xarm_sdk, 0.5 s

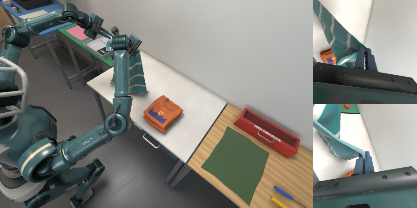R 624 -127 1210, 70 34 -64, 71 -15 69, 3. L 624 69 1204, 69 -30 -66, 68 -3 73, 5. Base. Camera 128 -620 1690, 51 33 -80, 63 -77 9
right.set_servo_cartesian([624.3, -127.3, 1210.0, 132.5, -20.0, 98.4])
right.set_gripper_position(22)
left.set_servo_cartesian([623.9, 68.8, 1203.7, 131.9, 10.7, 75.8])
left.set_gripper_position(41)
base.move(0.0, 0.0, 0.0)

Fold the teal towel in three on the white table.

right.set_servo_cartesian([624.3, -127.5, 1210.0, 132.5, -19.9, 98.6])
right.set_gripper_position(2)
left.set_servo_cartesian([623.8, 81.3, 1203.4, 131.9, 11.3, 75.7])
left.set_gripper_position(54)
base.move(0.1, 0.0, 0.0)
